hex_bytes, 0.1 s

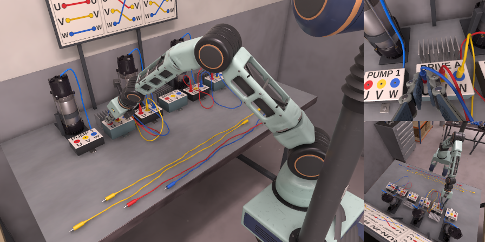R -313 625 951, -52 70 48, 65 -3 76, 11. Base. Camera 715, -2 56 83, 100 4 0

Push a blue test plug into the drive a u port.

7EB7FF813800800800FFF800800800
